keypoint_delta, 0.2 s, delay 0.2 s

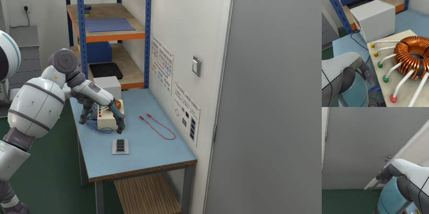R -181 670 1087, 0 100 0, 97 0 -24, 119, tips 21 -14 152, 30 130 154, 6 130 154. L -358 1136 1915, 31 94 -16, 18 -22 -96, 0, tips 22 -42 133, 28 -67 136, 9 -56 78. Base. Camera 1974, 2 48 88, 100 -4 0

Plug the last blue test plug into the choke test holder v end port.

R502501500499499501499500501t500500500i500500500m500500500 L506500502497500498498500498t505479489i504519487m500500500 B500500500
